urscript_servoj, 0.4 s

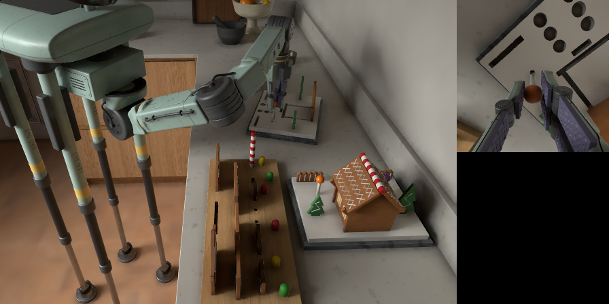R joints 6 112 -75 99 -66 100 -58, 539 352 102, 0 0 -100, 40 92 0, 20. Torso joints 618. Base. Camera 977 -648 682, -43 69 -59, 85 53 0
servoj([0.1050, 1.9594, -1.3111, 1.7331, -1.1433, 1.7468, -1.0171])
rq_move(213)
set_torso([0.618])
set_base([0.000, 0.000, 0.0000])

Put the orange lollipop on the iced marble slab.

servoj([0.1149, 1.9485, -1.3131, 1.7630, -1.1545, 1.7241, -1.0026])
rq_move(219)
set_base([0.000, 0.000, -0.0002])
